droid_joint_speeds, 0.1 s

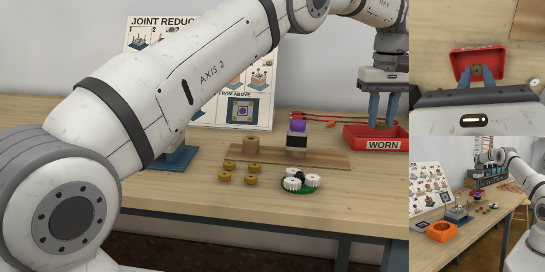R joints 34 60 43 0 77 -43, 664 -415 54, 0 0 -100, -15 99 0, 25. Torso joints 405. Base. Camera -222 -220 334, 91 21 -35, 22 -97 -1

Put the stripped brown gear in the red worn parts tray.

[0.00, 0.04, 0.09, 0.00, -0.13, 0.00, 0.79, 0.000, 0.000, 0.000, 0.00]
